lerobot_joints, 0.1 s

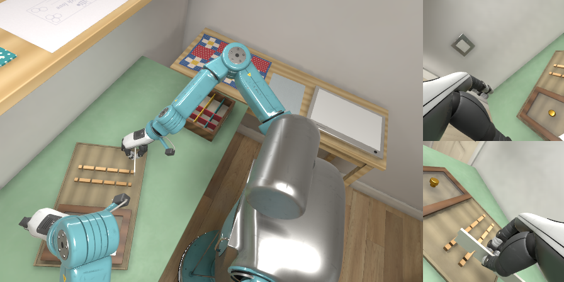R joints 126 33 -121 114 62 -45 71, 538 -83 936, 4 2 -100, 90 43 5, 0, tips 15 37 124, 22 52 125, 4 53 125. L joints 101 46 -41 109 71 -115 48, 504 260 1156, 0 0 -100, -100 0 0, 96, tips 15 12 123, 21 -106 124, 4 -106 125. Torso joints 231. Base. Camera 273 341 1779, 4 -58 -81, -92 -33 19
{"right_j1.pos": 126.1, "right_j2.pos": 33.1, "right_j3.pos": -120.8, "right_j4.pos": 114.0, "right_j5.pos": 62.5, "right_j6.pos": -45.4, "right_j7.pos": 70.9, "right_grip.pos": 0, "right_thumb_x.pos": 15.4, "right_thumb_y.pos": 37.4, "right_thumb_z.pos": 123.9, "right_index_x.pos": 21.6, "right_index_y.pos": 51.6, "right_index_z.pos": 125.4, "right_middle_x.pos": 4.1, "right_middle_y.pos": 52.6, "right_middle_z.pos": 124.8, "left_j1.pos": 100.7, "left_j2.pos": 46.4, "left_j3.pos": -41.5, "left_j4.pos": 109.1, "left_j5.pos": 70.8, "left_j6.pos": -115.0, "left_j7.pos": 47.6, "left_grip.pos": 100, "left_thumb_x.pos": 15.2, "left_thumb_y.pos": 12.0, "left_thumb_z.pos": 123.1, "left_index_x.pos": 21.2, "left_index_y.pos": -105.7, "left_index_z.pos": 124.2, "left_middle_x.pos": 4.1, "left_middle_y.pos": -106.2, "left_middle_z.pos": 125.3, "t1.pos": 231.0, "forward.pos": 0.0, "left.pos": 0.0, "turn_left.pos": 0.0}

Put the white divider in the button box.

{"right_j1.pos": 129.0, "right_j2.pos": 41.3, "right_j3.pos": -124.1, "right_j4.pos": 115.5, "right_j5.pos": 68.2, "right_j6.pos": -39.2, "right_j7.pos": 56.3, "right_grip.pos": 0, "right_thumb_x.pos": 16.2, "right_thumb_y.pos": 45.3, "right_thumb_z.pos": 121.5, "right_index_x.pos": 20.7, "right_index_y.pos": 44.6, "right_index_z.pos": 122.7, "right_middle_x.pos": 4.3, "right_middle_y.pos": 49.4, "right_middle_z.pos": 123.2, "left_j1.pos": 101.2, "left_j2.pos": 46.2, "left_j3.pos": -41.4, "left_j4.pos": 108.9, "left_j5.pos": 71.0, "left_j6.pos": -115.3, "left_j7.pos": 47.6, "left_grip.pos": 100, "left_thumb_x.pos": 15.2, "left_thumb_y.pos": 12.0, "left_thumb_z.pos": 123.1, "left_index_x.pos": 21.2, "left_index_y.pos": -105.7, "left_index_z.pos": 124.2, "left_middle_x.pos": 4.1, "left_middle_y.pos": -106.2, "left_middle_z.pos": 125.3, "t1.pos": 228.9, "forward.pos": 0.0, "left.pos": -0.2, "turn_left.pos": 0.0}
